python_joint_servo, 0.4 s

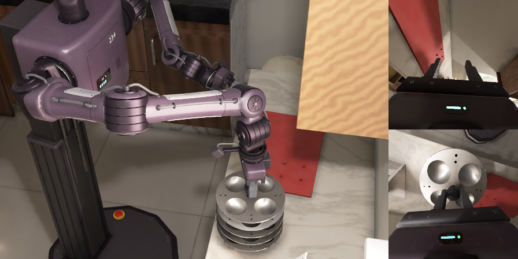R joints 107 11 -117 66 -75 25 112, 590 -91 185, 0 0 -100, -53 85 0, 32. L joints -45 70 -14 132 39 -16 -47, 442 268 144, 96 -14 -26, 26 -4 96, 60. Torso joints 780. Base. Camera 931 -1078 1387, -33 65 -69, 91 41 -4
right.servo_j([1.873, 0.197, -2.047, 1.145, -1.310, 0.438, 1.948])
right.gripper.move(0.032)
left.servo_j([-0.786, 1.216, -0.239, 2.311, 0.682, -0.280, -0.824])
left.gripper.move(0.060)
torso.move(0.780)
base.move(0.000, 0.000, 0.000)

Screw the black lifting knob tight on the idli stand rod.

right.servo_j([1.871, 0.198, -2.044, 1.140, -1.314, 0.437, 1.961])
right.gripper.move(0.043)
